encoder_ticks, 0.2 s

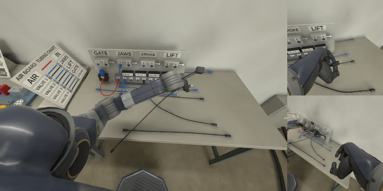R joints 85 85 -43 61 119 -109 -33, 381 -474 1271, 1 45 -90, 82 51 26, 10, tips 17 29 106, 18 64 108, 6 44 74, -10 40 66, -21 39 59. L joints 17 52 -60 94 16 -77 91, 592 -14 1069, 26 -54 -80, -91 -42 -1, 1, tips 17 -35 106, 19 -57 108, 6 -45 63, -10 -42 56, -22 -42 51. Torso joints 657. Base. Head 24 50. Camera 104 29 1514, 59 26 -77, 41 -91 0
3014,3015,1555,2747,3407,809,1678,10,17,29,106,18,64,108,6,44,74,-10,40,66,-21,39,59,2238,2640,1361,3116,2226,1176,3080,1,17,-35,106,19,-57,108,6,-45,63,-10,-42,56,-22,-42,51,657,0,0,2048,2321,2616

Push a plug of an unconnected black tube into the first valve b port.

3015,3014,1555,2748,3407,810,1678,9,17,30,106,18,64,108,6,44,74,-10,40,66,-22,40,59,2242,2674,1408,3165,2248,1136,3104,0,21,-56,93,23,-36,93,6,-45,63,-10,-43,56,-22,-42,51,657,0,0,2048,2321,2616
